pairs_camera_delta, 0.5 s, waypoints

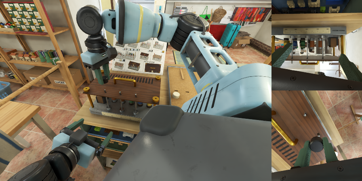R -130 -47 465, 0 77 64, -51 56 -66, 28. L -147 139 410, 21 -21 96, -92 -37 12, 110. Base. Head -55 40. Camera 1324, 0 -77 -64

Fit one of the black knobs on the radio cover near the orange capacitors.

R: position x=-6 y=+3 z=-1 rotation rx=-0.1 ry=-0.1 rz=+0.0 grip=-8 | L: position x=+0 y=+0 z=+0 | base forward=+0 left=+0 turn_left=+0.0 | head pan=+0.1 tilt=+0.0
